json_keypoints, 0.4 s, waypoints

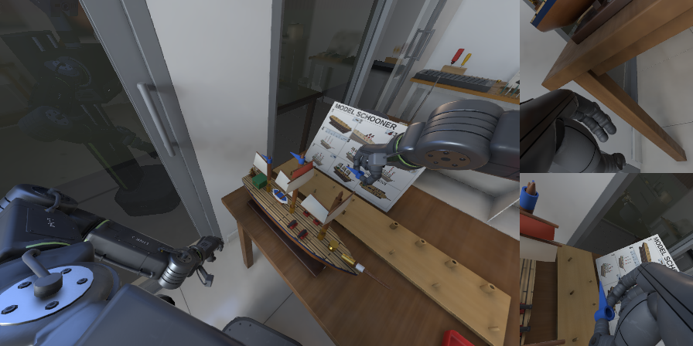R 491 -90 1020, 1 1 -100, 93 36 2, 4, tips 15 26 90, 16 48 91, 5 37 54, -8 35 48, -18 34 44. L 305 262 682, 9 0 -100, -100 0 -9, 21, tips 13 -23 105, 19 -57 105, 5 -56 105, -8 -34 55, -18 -32 50. Base. Camera 130 30 1316, 67 26 -69, 35 -94 0
{"right": {"points": [489.1, -91.4, 1139.9, 479.4, -94.4, 1019.7, 501.9, -85.6, 1020.1], "thumb": [14.5, 26.0, 90.2], "index": [15.8, 48.1, 91.3], "middle": [5.4, 37.3, 54.5], "ring": [-8.3, 35.2, 48.5], "little": [-18.1, 34.5, 43.7]}, "left": {"points": [294.7, 261.6, 801.9, 284.5, 261.7, 680.6, 325.4, 261.5, 684.1], "thumb": [12.7, -22.7, 104.5], "index": [19.4, -56.5, 104.9], "middle": [5.1, -56.1, 104.9], "ring": [-8.2, -33.8, 55.4], "little": [-17.5, -32.5, 49.8]}, "base": [0.0, 0.0, 0.000]}

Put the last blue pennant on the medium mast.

{"right": {"points": [421.2, -57.8, 1175.3, 411.6, -61.6, 1055.3, 430.1, -54.2, 1055.3], "thumb": [15.4, 29.3, 88.6], "index": [16.3, 45.0, 90.1], "middle": [5.4, 37.4, 54.5], "ring": [-8.4, 34.9, 48.8], "little": [-17.9, 34.5, 43.6]}, "left": {"points": [294.7, 262.1, 801.7, 284.5, 262.1, 680.4, 325.5, 262.0, 683.9], "thumb": [12.1, -22.8, 104.3], "middle": [4.7, -55.9, 104.9], "ring": [-8.2, -33.9, 55.5], "little": [-17.3, -32.4, 49.8]}}
